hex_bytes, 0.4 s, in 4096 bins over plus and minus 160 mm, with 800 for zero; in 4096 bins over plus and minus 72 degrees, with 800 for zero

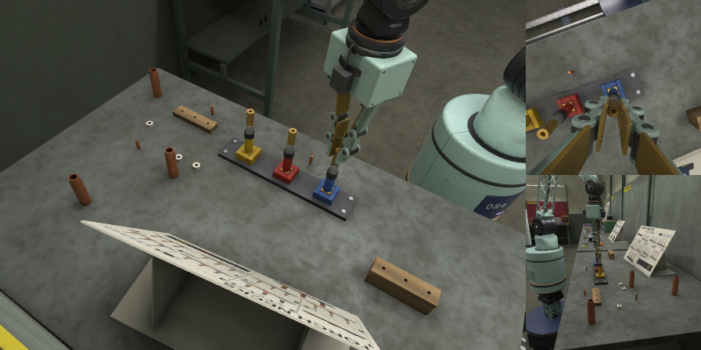R 193 533 528, 0 100 0, 52 0 -85, 16. Base. Camera 699, 5 76 65, 100 -6 0

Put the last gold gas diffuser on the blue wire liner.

7FF8008077FB7FD824FFF800800800
